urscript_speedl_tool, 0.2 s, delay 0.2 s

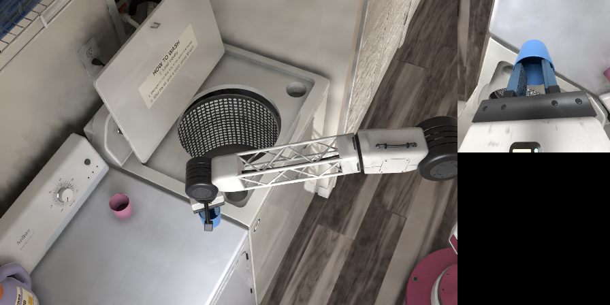R -166 1376 721, 0 100 0, -96 0 -29, 30. Camera 1497, -6 83 56, 100 8 0

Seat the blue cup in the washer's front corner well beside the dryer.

speedl(in_tool([-0.151, -0.176, 0.034, 0.00, 0.00, 0.00]), a=5)
rq_move(161)
